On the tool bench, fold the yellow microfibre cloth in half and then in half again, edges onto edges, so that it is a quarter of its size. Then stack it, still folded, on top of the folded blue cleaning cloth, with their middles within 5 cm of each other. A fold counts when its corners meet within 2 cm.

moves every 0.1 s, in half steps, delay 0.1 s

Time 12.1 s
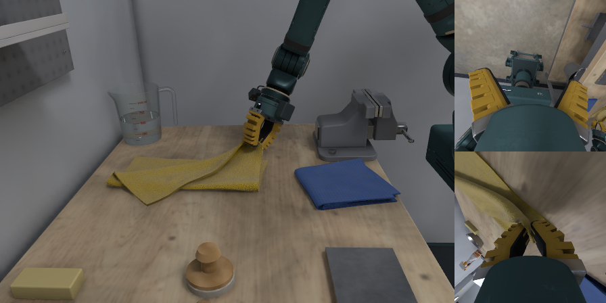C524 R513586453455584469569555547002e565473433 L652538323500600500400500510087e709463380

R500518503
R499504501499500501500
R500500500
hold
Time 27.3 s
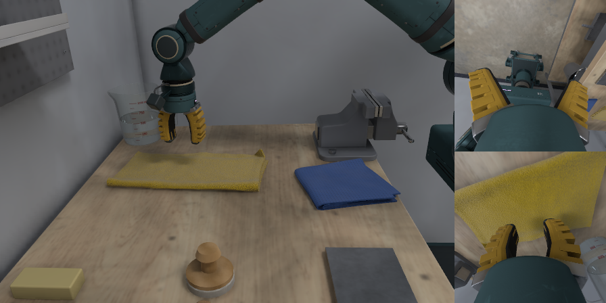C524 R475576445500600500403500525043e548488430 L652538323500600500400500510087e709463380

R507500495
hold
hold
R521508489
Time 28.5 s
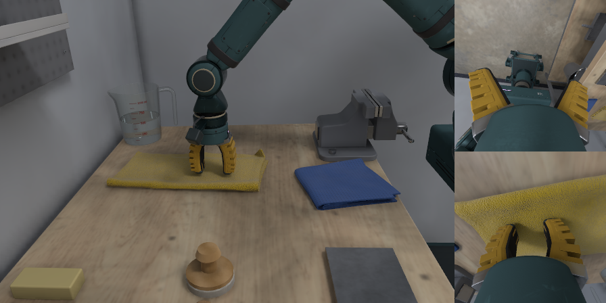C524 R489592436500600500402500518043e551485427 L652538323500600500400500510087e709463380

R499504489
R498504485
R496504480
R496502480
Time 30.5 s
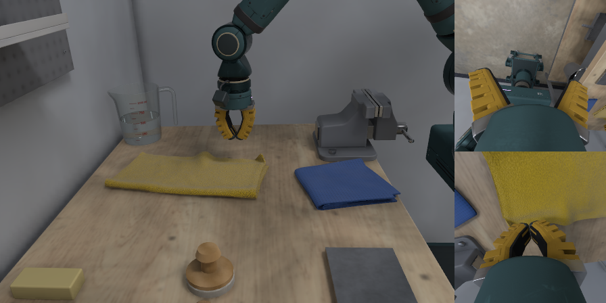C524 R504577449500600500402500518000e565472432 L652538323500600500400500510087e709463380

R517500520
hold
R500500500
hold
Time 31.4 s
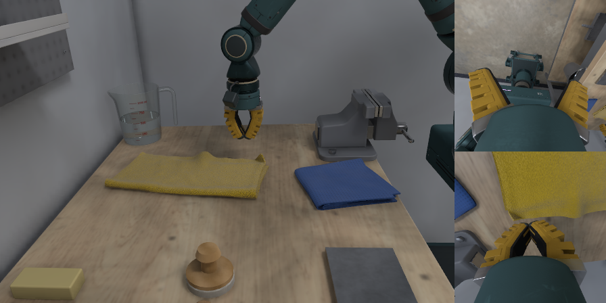C524 R507580451500600500402500518000e565473432 L652538323500600500400500510087e709463380

R526552489
R548536500
R557524505
R551516503
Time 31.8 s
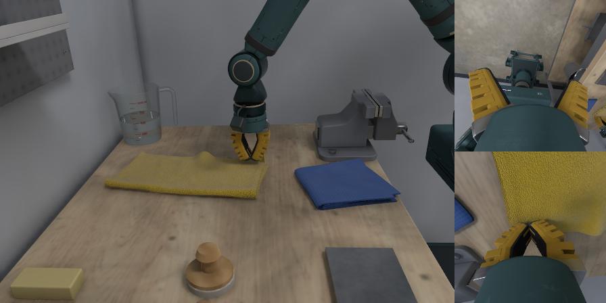C524 R512591448500600501402500518000e561475432 L652538323500600500400500510087e709463380

R537508501
R527502500
R516500501
hold
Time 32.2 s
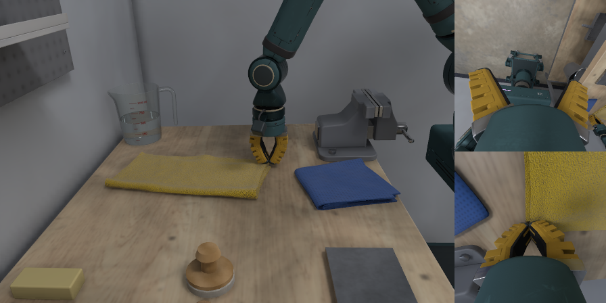C524 R521593448500600501402500518000e564473432 L652538323500600500400500510087e709463380

hold
hold
R500480500
R500460497500500500518
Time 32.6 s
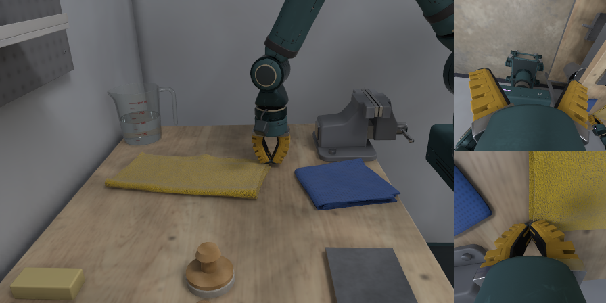C524 R522593449500600501402500518000e564473432 L652538323500600500400500510087e709463380

R496450486500506500500
R494448473499510499530
R489460461499510499500
R486474453500510500518
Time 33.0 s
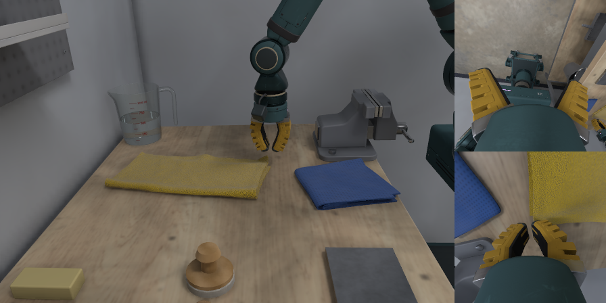C524 R521583446500600500402500522018e572468432 L652538323500600500400500510087e709463380

R487484454500508500500
R491492465500506500500
R493496481
hold
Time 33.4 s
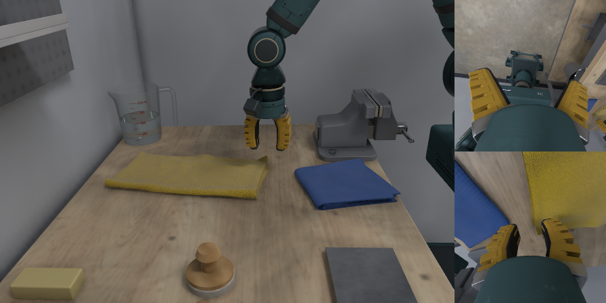C524 R518579436500600500404500528037e574467431 L652538323500600500400500510087e709463380

hold
hold
R487510488502500504500
R473522476502502507500
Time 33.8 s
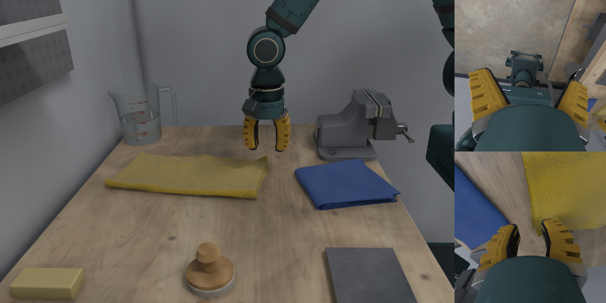C524 R518579435500600500404499528037e574467431 L652538323500600500400500510087e709463380

R470536471503502511500
R472544475504502514500
R484546485502502510500
R494544495500500506500
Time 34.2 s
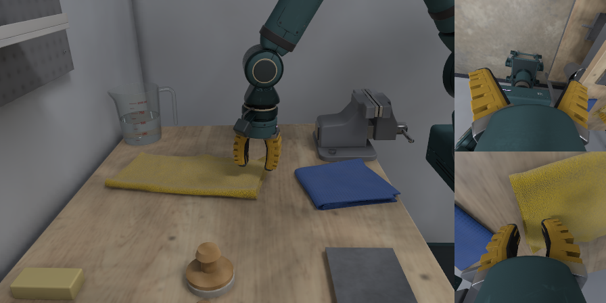C524 R512587430492600503405491529037e568471428 L652538323500600500400500510087e709463380

R500536500500500503500
R500524500501500501488
R500512500
R497504500500500500478
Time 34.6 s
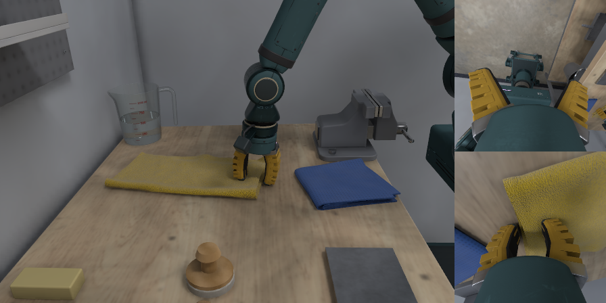C524 R511594429490599504405490529037e562474426 L652538323500600500400500510087e709463380

R493502502
R489502503500500500472
R489502503
R489502503500500500495
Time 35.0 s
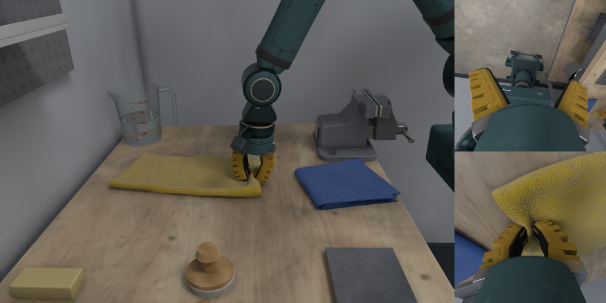C524 R510594430490599503405489529010e562475426 L652538323500600500400500510087e709463380

R490502505500500500495
R492502503
R495500503
R496498502
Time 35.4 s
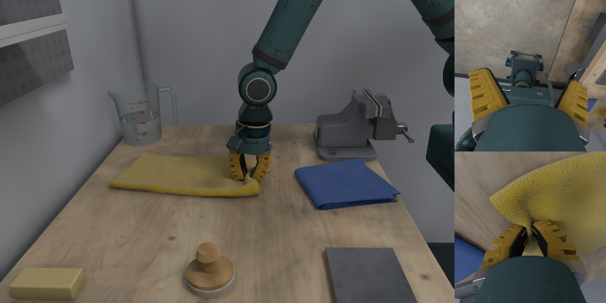C524 R508594430490599503405489529006e561476426 L652538323500600500400500510087e709463380

R499494501500500500490
R500490500
hold
hold
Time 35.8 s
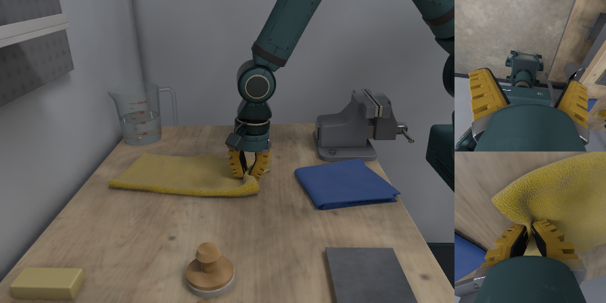C524 R508592430490599503405489529003e562475426 L652538323500600500400500510087e709463380

R500500500
hold
R499496501499500499500
R493474502498500493500
R483450504497500489500
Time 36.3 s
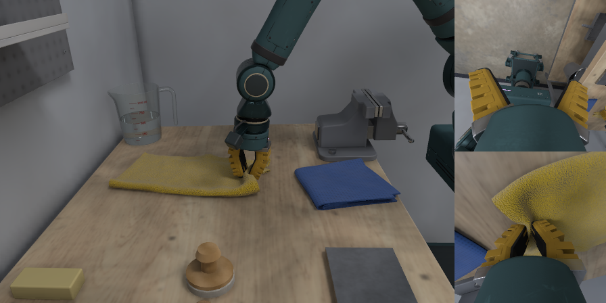C524 R507591431491600503405491529003e562475427 L652538323500600500400500510087e709463380

R469432507495500488500
R455426514497498489500
R437428516498498493500
R426440520500498497500
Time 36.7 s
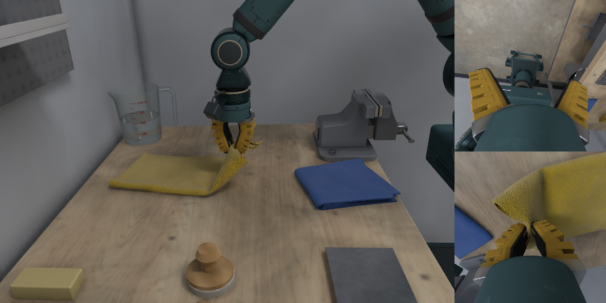C524 R499576433499600500404499529002e564473428 L652538323500600500400500510087e709463380

R422456521
R422470521500498500500
R436486518
R453494514500498500500
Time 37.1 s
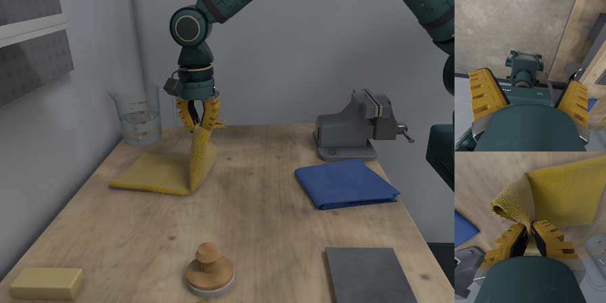C524 R483567437500600500404500527002e558478428 L652538323500600500400500510087e709463380

R472498507
hold
hold
hold
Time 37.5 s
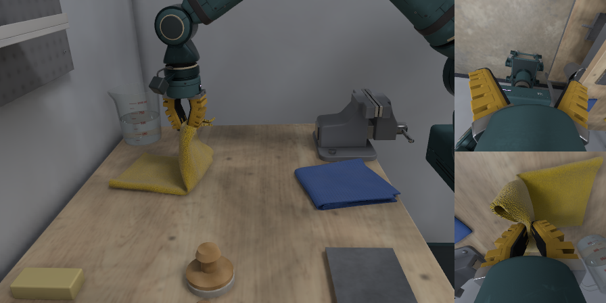C524 R478567439500600500404500527002e553483429 L652538323500600500400500510087e709463380

hold
hold
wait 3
R475504507500498500500
R450510514500496500500
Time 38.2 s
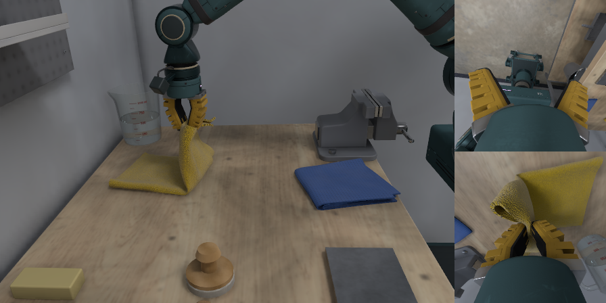C524 R478567439500600500404500527002e554482428 L652538323500600500400500510087e709463380

R429522520500496500500
R422534521500494500500
R423548523
R430560521
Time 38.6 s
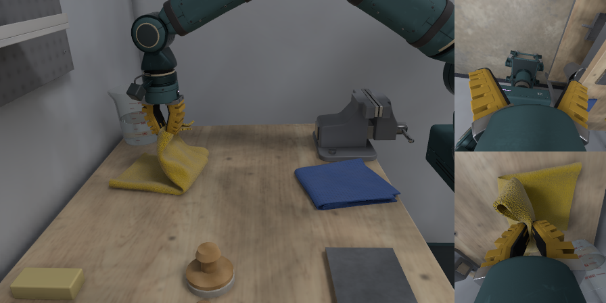C524 R464571442501600500403501524002e543496430 L652538323500600500400500510087e709463380

R448566516
R468562509
R483550504
R492536503500500503517
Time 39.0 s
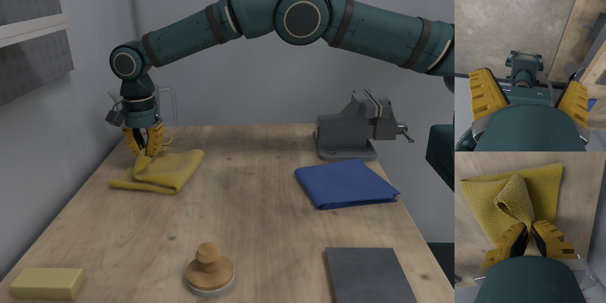C524 R452585446501600500403501523002e533517433 L652538323500600500400500510087e709463380

R496520502
hold
hold
hold
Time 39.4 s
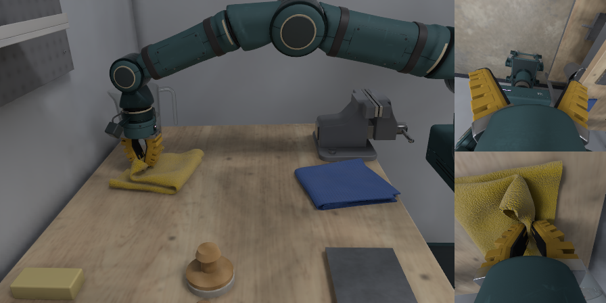C524 R451590446500600500403500523006e532520434 L652538323500600500400500510087e709463380

hold
R500500500500500500497
hold
hold
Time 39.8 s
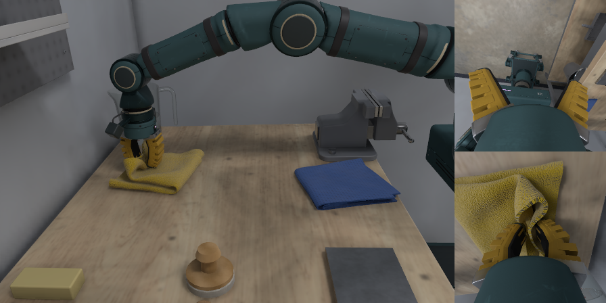C524 R451590446500600500403500523019e532520433 L652538323500600500400500510087e709463380

hold
hold
hold
R500500500500500500532
R493500502
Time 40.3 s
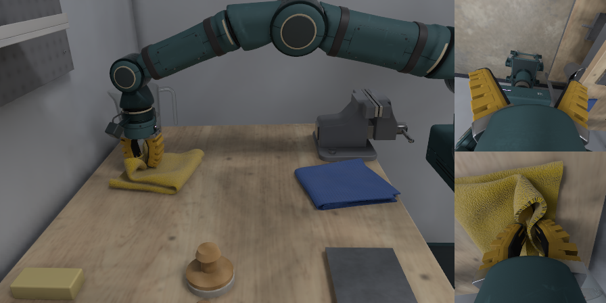C524 R451590446500600500403500523018e532520433 L652538323500600500400500510087e709463380

R486498504
R489498503
hold
hold
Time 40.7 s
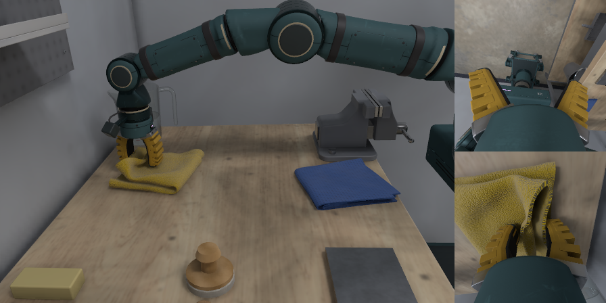C524 R449589447500600500403500523050e531524434 L652538323500600500400500510087e709463380

hold
hold
hold
R500476500
R503452500500500500497
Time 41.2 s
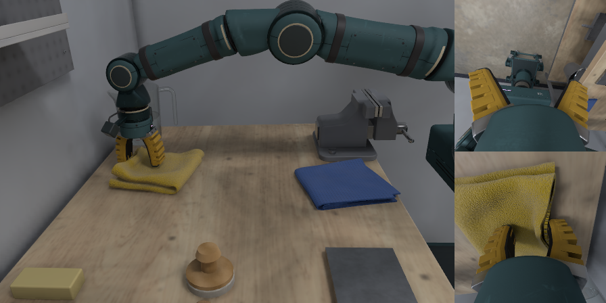C524 R449589447500600500403500523051e531524434 L652538323500600500400500510087e709463380

R518440498500502500500
R539442495500504500496
R562452494
R579466493500502497500
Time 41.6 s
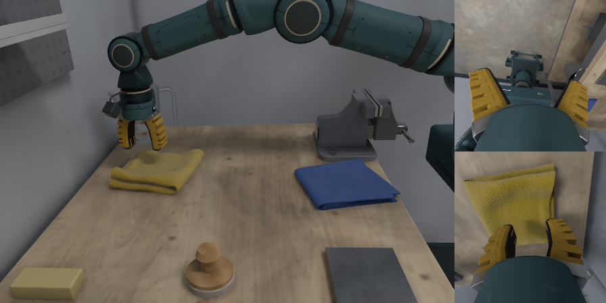C524 R453578446499600500403499524049e535511433 L652538323500600500400500510087e709463380

R580482491500502497500
R573492493500502500500
R562496494500502500500
R549496496
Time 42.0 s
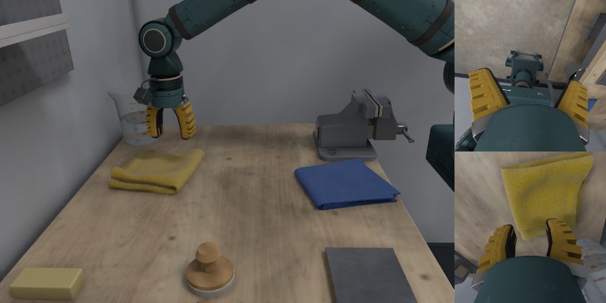C524 R470573444499600500403499526048e547491431 L652538323500600500400500510087e709463380

R525498499
hold
R499502499
hold
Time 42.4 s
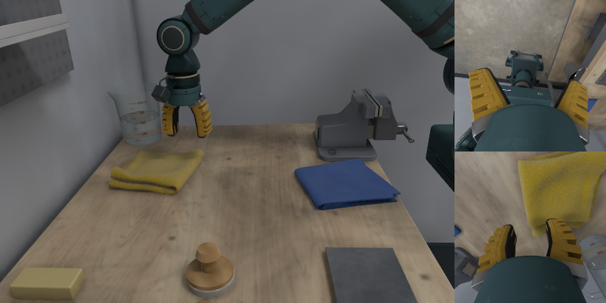C524 R477572444500600500404500526048e551485430 L652538323500600500400500510087e709463380

R500502500
R495516493
R489536485500502500500
R486552482500504500500
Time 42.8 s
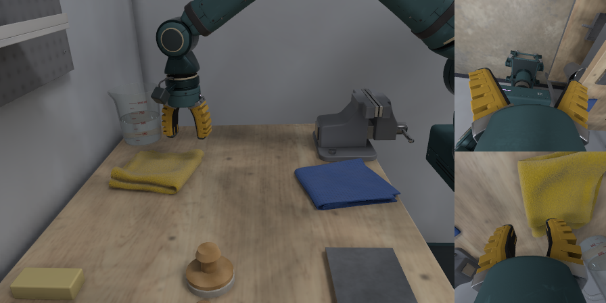C524 R476574443500600500404500526048e550486430 L652538323500600500400500510087e709463380

R488562487500504500500
R492560491
R497552497500502500500
R500540500
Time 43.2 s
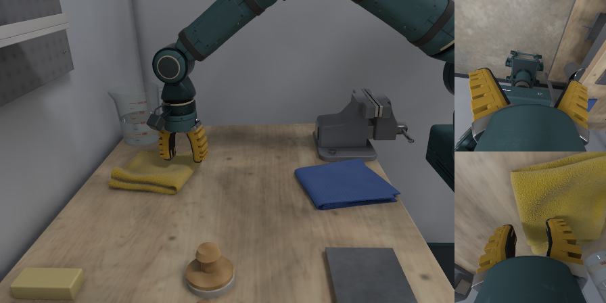C524 R474586440500600500404500528048e545493429 L652538323500600500400500510087e709463380

R501528501
R501514501
hold
hold
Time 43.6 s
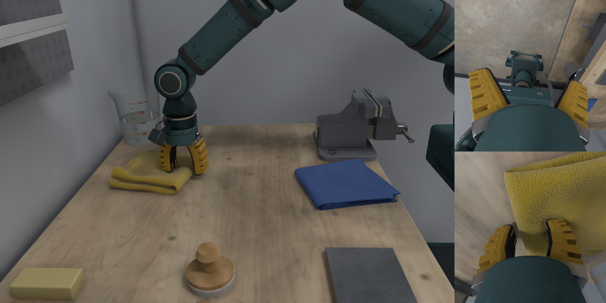C524 R474592440500600500404500529048e543496429 L652538323500600500400500510087e709463380

R500504500500500500484
hold
hold
R500504500500500497500
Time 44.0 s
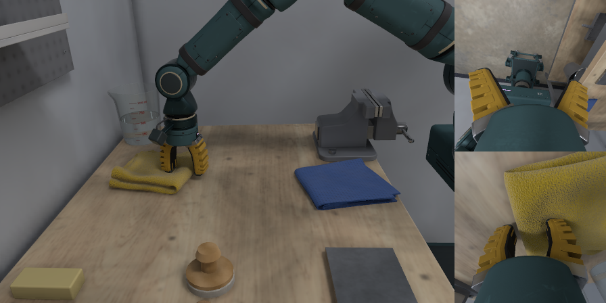C524 R474592440499600500404499529048e543496429 L652538323500600500400500510087e709463380

R503504500500500497494
hold
hold
R500504500500500497490
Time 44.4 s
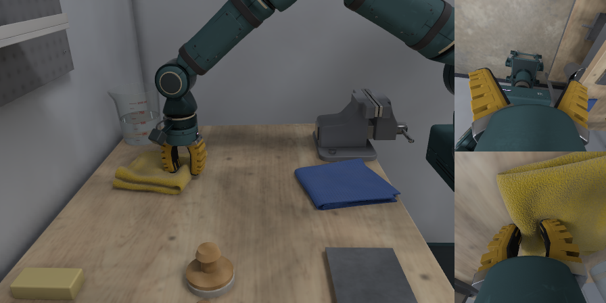C524 R474592440499600500404499529033e543496429 L652538323500600500400500510087e709463380

R500504500500500497490
R503506500499500499493
hold
hold
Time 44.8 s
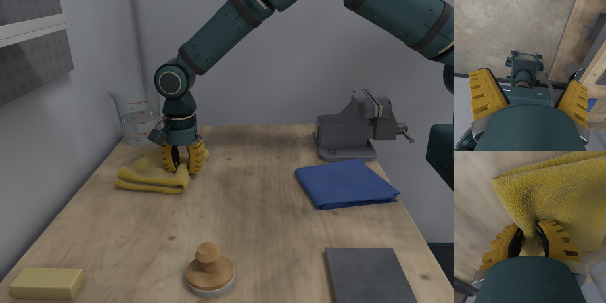C524 R474592440499600500404499529020e543496429 L652538323500600500400500510087e709463380

R501506499501500499490
hold
R501504499500500497495
hold
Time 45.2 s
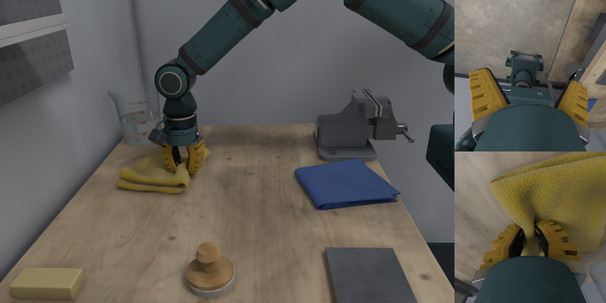C524 R474592440499600501404499529014e543496429 L652538323500600500400500510087e709463380

R503506500
R503506500499500499495
R501504499499500499495
hold
